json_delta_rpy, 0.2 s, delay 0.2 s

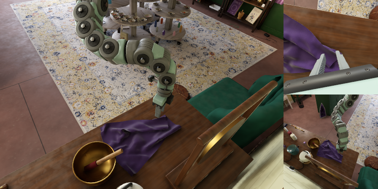R 500 100 73, -1 0 -100, -38 93 0, 34. Base. Camera 854 -314 775, -52 43 -74, 59 80 5

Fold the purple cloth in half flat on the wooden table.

{}
